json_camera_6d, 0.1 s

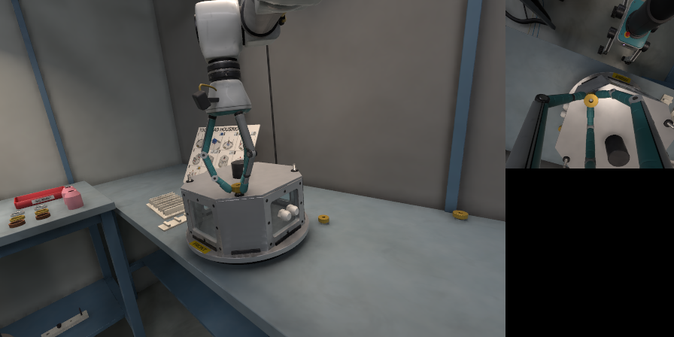R -28 36 472, 11 97 24, -57 -14 81, 23, tips 0 -15 199, 16 10 199, -16 11 199. Base. Camera 328, -10 -96 -25
{"arm": {"position": [-0.028, 0.036, 0.472], "rotation": [-0.812, 0.224, -0.538, -0.573, -0.135, 0.808], "gripper": 0.023, "thumb": [0.000, -0.015, 0.199], "index": [0.016, 0.010, 0.199], "middle": [-0.016, 0.011, 0.199]}, "base": [0.000, 0.000, 0.000]}

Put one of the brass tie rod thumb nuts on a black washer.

{"arm": {"position": [-0.029, 0.036, 0.471], "rotation": [-0.942, 0.172, -0.288, -0.319, -0.193, 0.928], "gripper": 0.008, "thumb": [0.000, 0.001, 0.193], "index": [-0.016, -0.002, 0.185], "middle": [0.015, -0.003, 0.185]}, "base": [0.000, 0.000, 0.000]}
